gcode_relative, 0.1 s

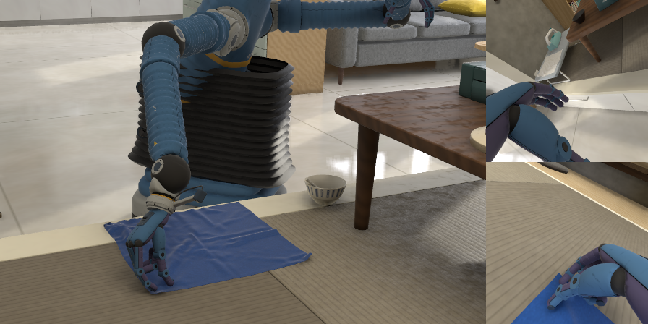R 393 -1279 16, 34 -16 -93, -51 -86 -4, 11, tips 15 22 145, 15 61 142, 6 34 80, -9 31 70. L 703 -28 426, 0 0 -100, -100 0 0, 116, tips 15 27 139, 23 -111 142, 6 -111 142, -10 -112 137. Camera 993 -2520 749, -31 90 -32, 94 33 2

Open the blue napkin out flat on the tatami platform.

T1 G91 G1 X2.6 Y1.9 Z8.5 A0.0 B0.0 C0.0 S13.8
T2 G91 G1 X0.3 Y-0.5 Z-0.2
